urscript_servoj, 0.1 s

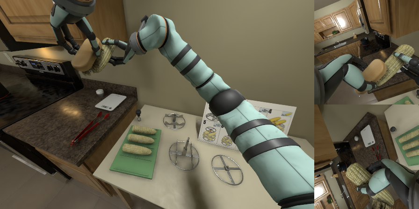R joints 93 23 -33 73 -115 74 -48, 546 141 1378, 11 98 19, 34 14 -93, 33, tips 13 15 104, 18 60 105, 5 61 104. L joints 152 54 -104 96 -132 138 -92, 440 154 1393, 44 -4 -90, -22 -97 -7, 37, tips 11 -13 105, 17 -62 105, 2 -63 105. Torso joints 302. Base. Camera 117 -6 1446, 80 -7 -60, -8 -100 1
servoj([1.6242, 0.4047, -0.5752, 1.2700, -2.0143, 1.2838, -0.8317]) # right
rq_move(151) # right
set_thumb([0.013, 0.015, 0.104]) # right
set_index([0.018, 0.060, 0.105]) # right
set_middle([0.005, 0.061, 0.104]) # right
servoj([2.6523, 0.9451, -1.8118, 1.6782, -2.2991, 2.4066, -1.6014]) # left
rq_move(137) # left
set_thumb([0.011, -0.013, 0.105]) # left
set_index([0.017, -0.062, 0.105]) # left
set_middle([0.002, -0.063, 0.105]) # left
set_torso([0.302])
set_base([0.000, 0.000, 0.0000])

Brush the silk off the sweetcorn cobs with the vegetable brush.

servoj([1.6260, 0.4050, -0.5753, 1.2727, -2.0147, 1.2860, -0.8266]) # right
rq_move(198) # right
set_thumb([0.019, 0.055, 0.087]) # right
set_index([0.017, 0.033, 0.094]) # right
set_middle([0.004, 0.046, 0.098]) # right
servoj([2.6297, 0.9300, -1.8071, 1.5896, -2.2881, 2.3767, -1.6294]) # left
rq_move(183) # left
set_thumb([0.015, -0.043, 0.097]) # left
set_index([0.017, -0.042, 0.100]) # left
set_middle([0.003, -0.053, 0.102]) # left
set_base([0.000, 0.000, 0.0004])
